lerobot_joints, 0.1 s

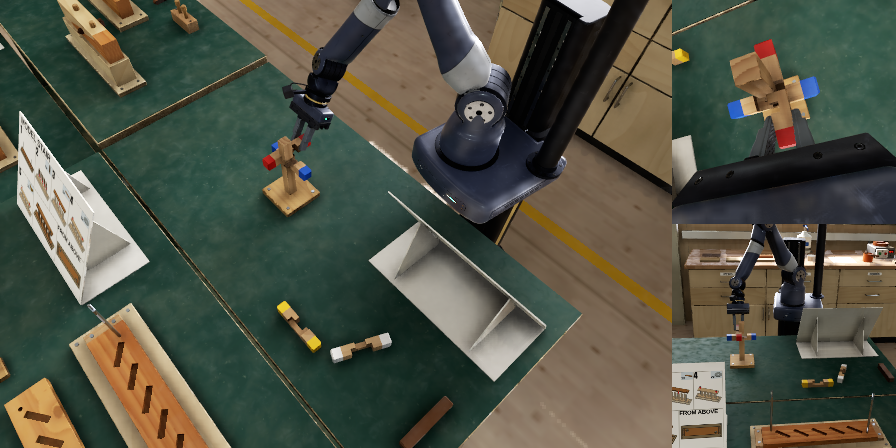R joints 51 41 106 59 30 69, 405 -273 946, 49 7 -87, 14 -99 0, 25. Torso joints 589. Base. Camera 811 547 1902, -30 -47 -83, -84 54 0
{"j1.pos": 50.9, "j2.pos": 40.7, "j3.pos": 106.4, "j4.pos": 59.0, "j5.pos": 29.8, "j6.pos": 69.5, "grip.pos": 23, "t1.pos": 588.7, "forward.pos": 0.0, "left.pos": 0.0, "turn_left.pos": 0.0}

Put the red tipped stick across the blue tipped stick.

{"j1.pos": 50.9, "j2.pos": 40.8, "j3.pos": 106.5, "j4.pos": 59.3, "j5.pos": 29.8, "j6.pos": 69.0, "grip.pos": 1, "t1.pos": 588.7, "forward.pos": 0.0, "left.pos": 0.1, "turn_left.pos": 0.0}
